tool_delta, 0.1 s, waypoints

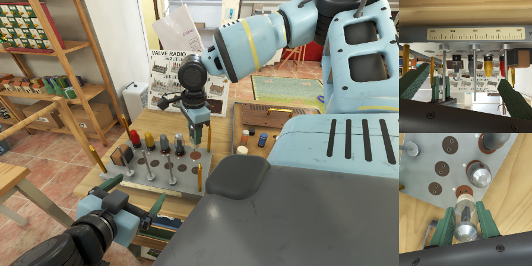R -15 355 407, 0 100 0, -43 0 90, 34. L -147 368 225, 21 45 87, -92 -20 33, 110. Base. Head -55 40. Camera 1323, 0 64 77, 100 0 0

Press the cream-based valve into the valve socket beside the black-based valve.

R499499518500500500494 L500501499 B500500500 E504499
